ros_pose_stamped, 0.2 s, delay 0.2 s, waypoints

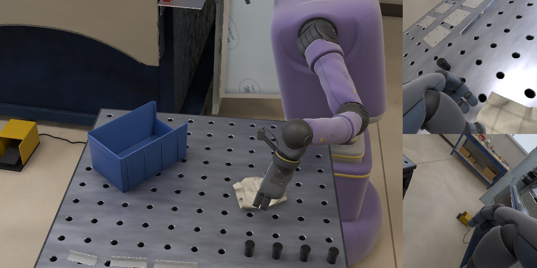R 412 37 1048, 0 0 -100, 100 0 0, 83, tips 17 -11 104, 26 92 107, 7 92 107. L 223 782 858, 11 -42 -90, -21 -90 39, 26, tips 17 -19 106, 26 -61 107, 7 -61 107. Camera 218 1809 1815, 13 -79 -60, -98 -18 2
right_pose: {position: {x: 0.4122, y: 0.0369, z: 1.0485}, orientation: {x: 0.707, y: 0.707, z: -0.002, w: 0.000}}
right_gripper: {position: 0.0826}
right_thumb: {thumb_x: 0.0167, thumb_y: -0.0108, thumb_z: 0.1042}
right_index: {index_x: 0.0263, index_y: 0.0918, index_z: 0.1066}
right_middle: {middle_x: 0.0072, middle_y: 0.0918, middle_z: 0.1066}
left_pose: {position: {x: 0.2229, y: 0.7816, z: 0.8585}, orientation: {x: 0.970, y: -0.093, z: 0.079, w: 0.208}}
left_gripper: {position: 0.0263}
left_thumb: {thumb_x: 0.0171, thumb_y: -0.0191, thumb_z: 0.1056}
left_index: {index_x: 0.0263, index_y: -0.0610, index_z: 0.1067}
left_middle: {middle_x: 0.0072, middle_y: -0.0610, middle_z: 0.1067}

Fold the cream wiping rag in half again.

right_pose: {position: {x: 0.4121, y: 0.0366, z: 1.0486}, orientation: {x: 0.707, y: 0.707, z: -0.001, w: 0.000}}
left_pose: {position: {x: 0.1925, y: 0.7675, z: 0.9053}, orientation: {x: 0.965, y: -0.193, z: 0.044, w: 0.172}}
left_thumb: {thumb_x: 0.0171, thumb_y: -0.0188, thumb_z: 0.1056}
left_index: {index_x: 0.0263, index_y: -0.0612, index_z: 0.1069}
left_middle: {middle_x: 0.0072, middle_y: -0.0606, middle_z: 0.1067}
